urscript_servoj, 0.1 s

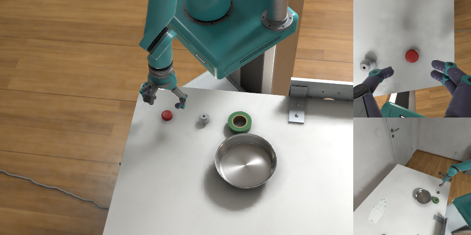R joints -35 24 118 -9 36 80, 357 207 56, 9 6 -99, 57 -82 0, 56, tips 0 -35 113, 10 35 115, -10 35 115. Torso joints 505. Camera 692 915 1181, -25 -49 -84, -81 57 -9
servoj([-0.6072, 0.4189, 2.0673, -0.1565, 0.6350, 1.3998])
rq_move(120)
set_thumb([0.000, -0.035, 0.113])
set_index([0.010, 0.035, 0.115])
set_middle([-0.010, 0.035, 0.115])
set_torso([0.505])

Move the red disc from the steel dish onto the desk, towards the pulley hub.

servoj([-0.6107, 0.2354, 2.1916, -0.1506, 0.5648, 1.4319])
rq_move(111)
set_thumb([0.000, -0.037, 0.115])
set_index([0.010, 0.037, 0.117])
set_middle([-0.010, 0.036, 0.116])
